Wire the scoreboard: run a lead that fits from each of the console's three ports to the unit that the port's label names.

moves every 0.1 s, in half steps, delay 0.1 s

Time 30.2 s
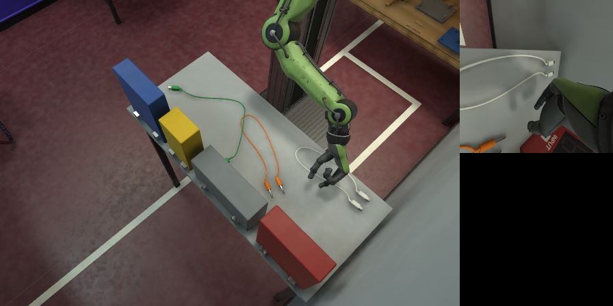C565 R561739344441562449579536451016t515525624i515569626m506543574r490540566e528677433

R588482522485486453500
R578478519487486457500
R564478515488488464500
R540484508494492476500
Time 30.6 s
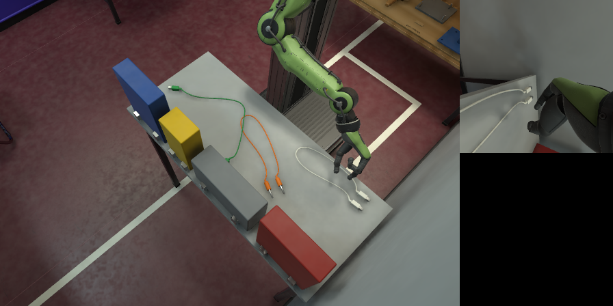C565 R577735347464571439590508457016t515525624i515569626m506543574r490540566e526678437

R516494503496496489500
hold
R499500502
hold
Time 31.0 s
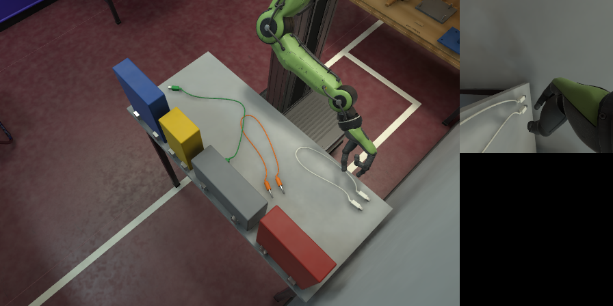C565 R581734348472572436591500459016t515525624i515569626m506543574r490540566e525678439

R500500500
B500500499
B500500492
B500500483
B500500473
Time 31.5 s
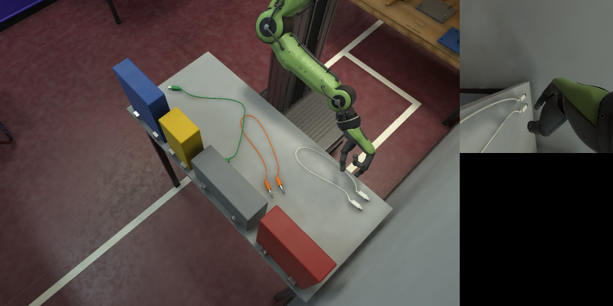C565 R578734348471572437591500458016t515525624i515569626m506543574r490540566e524678439

B500500464
R497500500 B500500455
B500500448
B500500441
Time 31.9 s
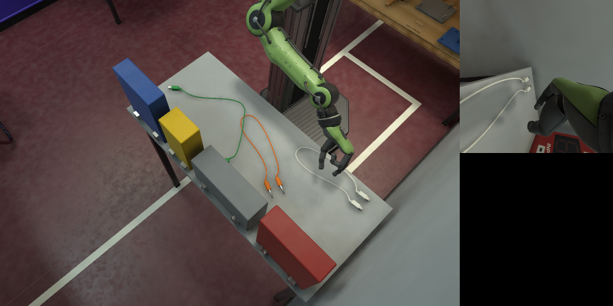C565 R560734350464572441585500448016t515525624i515569626m506543574r490540566e518678446

R499498502 B500500435
B500500429
B500500425
R500500500 B500500422
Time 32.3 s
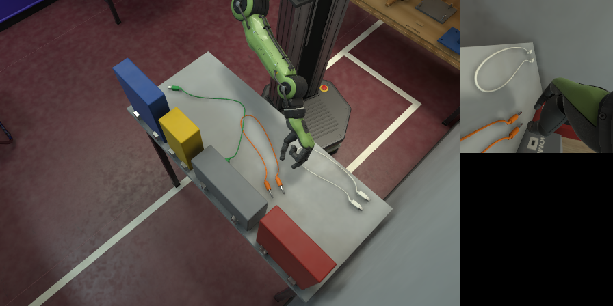C565 R530734359453572449573500432016t515525624i515569626m506543574r490540566e507677460

B500500419
R500500500 B500500417
B500500416
B500500417
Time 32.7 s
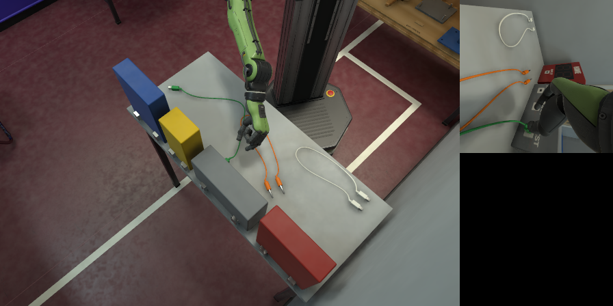C565 R496734377442572462555500416016t515525624i515569626m506543574r490540566e499677481

B500500419
B500500421
B500500425
B500500430
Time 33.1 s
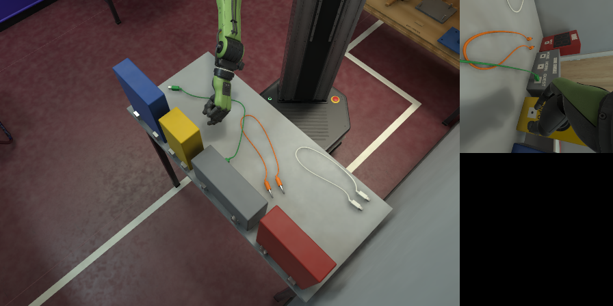C565 R469734402434572477533500406016t515525624i515569626m506543574r490540566e496677503

B500500435
B500500442
B500500449
R501500498 B500500457
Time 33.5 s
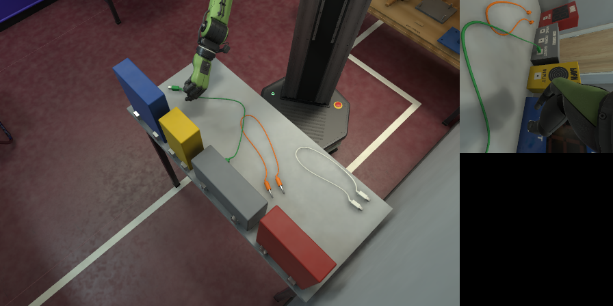C565 R452734426431572489515500401016t515525624i515569626m506543574r490540566e497677521

B500500465
R501500496 B500500474
B500500483
R503498497 B500500492
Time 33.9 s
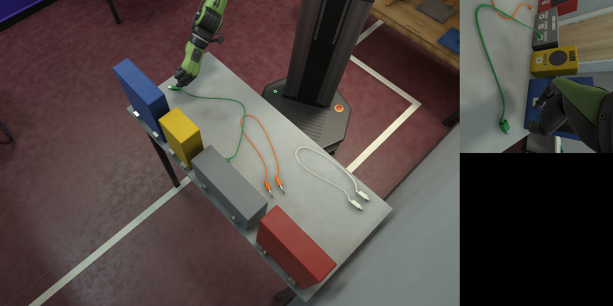C565 R445734440430572496505500400016t515525624i515569626m506543574r490540566e500678530

hold
R500500500
hold
R500500500
hold
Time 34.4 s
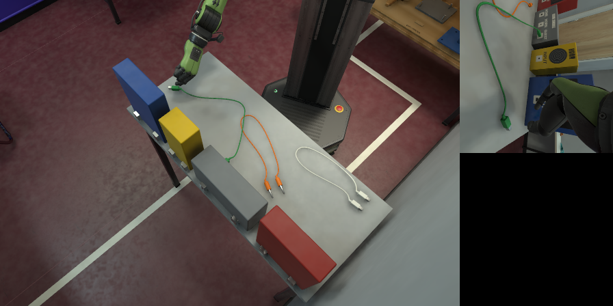C565 R444734441430572497505500400016t515525624i515569626m506543574r490540566e500678531

hold
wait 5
R498512506
R495526512500498500500
R493540515502496501500
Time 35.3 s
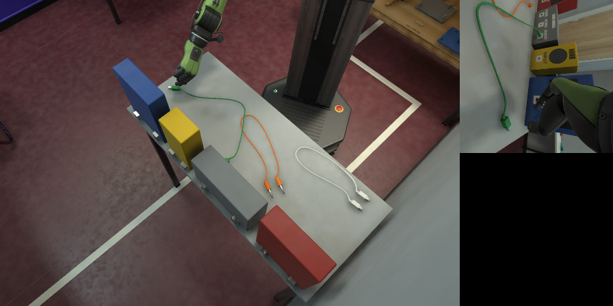C565 R444735441431572496505500400016t515525624i515569626m506543574r490540566e500678531

R491548516
R490548512
R489542509
R490536505
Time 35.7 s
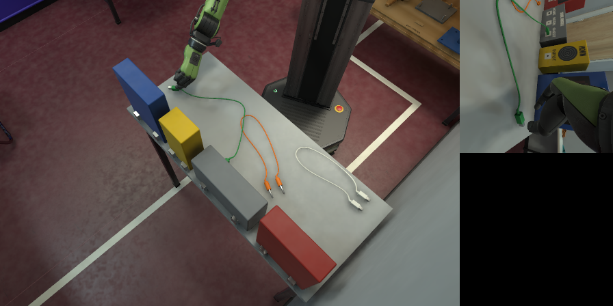C565 R442744444430572496507500400016t515525624i515569626m506543574r490540566e502680530

R492530504
R493524502
R494520500
R497514500
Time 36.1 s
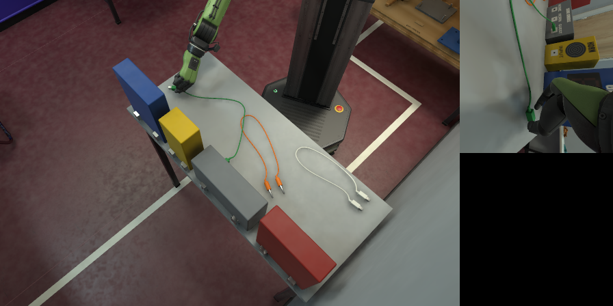C565 R440751445430571496506500400016t515525624i515569626m506543574r490540566e504681526

R500508500
R500502500500500500500
hold
R500500500t500504500i500495500
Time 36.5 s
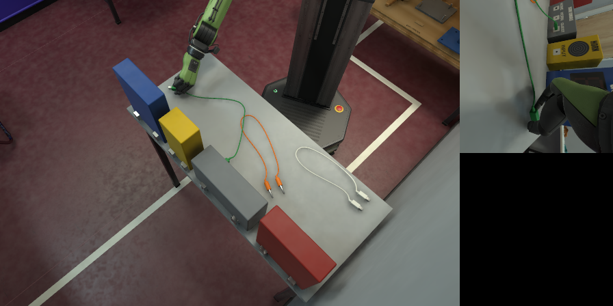C565 R440753445430571496506500400016t515525624i515569626m506543574r490540566e504682525

Rt500505500i500494500
Ri500493500
Rt500504500i501493500
Rt500504500i501493499
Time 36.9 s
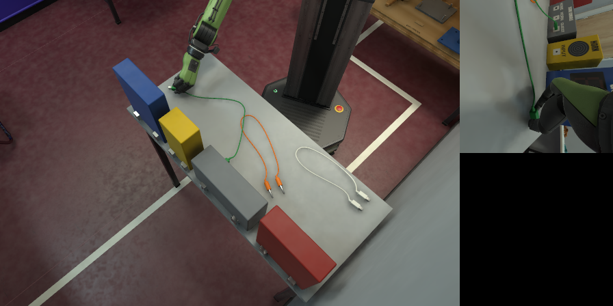C565 R440753445430571496506500400008t515530624i515563626m506543574r490540566e504682525

Ri501492499
Ri501495500
Rt501509497i502490496m500500499r500500499
Rt502520492i503480491m500500497r500500497
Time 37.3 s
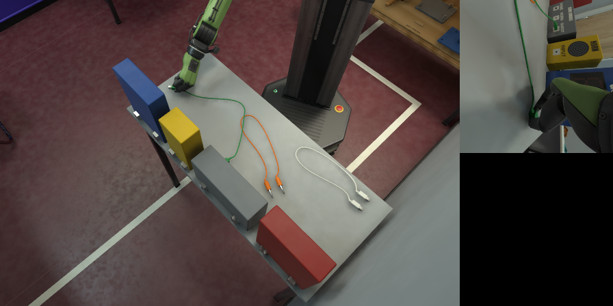C565 R440753445430571496506500400004t515531625i516558626m506543574r490540566e504682525

Rt503528488i505474486
Rt502520493i503482492m500500497r500500497
Rt502511497i502489496m500500497r500500497
Rm500500497
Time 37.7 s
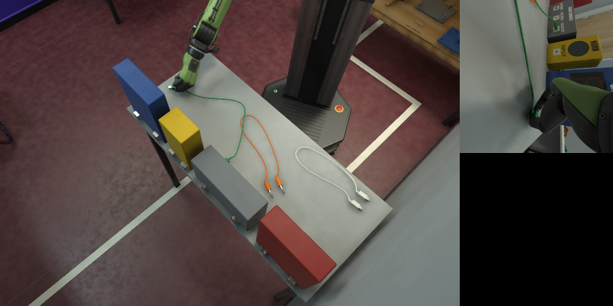C565 R440753445430571496506500400002t514533624i516556625m507544570r490540562e504682525

Rm500500497r500500497
Rm500500497
Rm500500497r500501497
hold
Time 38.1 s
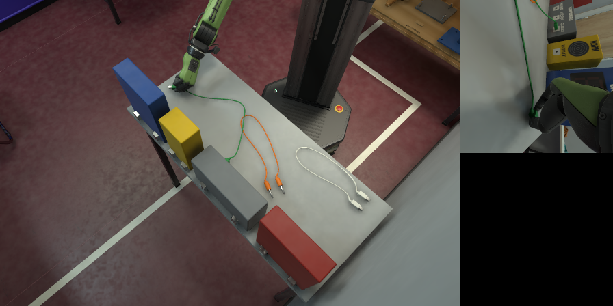C565 R440753445430571496506500400003t515532624i516556625m507544566r490540559e504682525

R500502500i502490496m500500497r500501498
R499502502
Rt502514496i502488496m500501498r500501499
Rt503517494i503485494
Rt503519493i503482493r500502499
Rt503522492i503480491
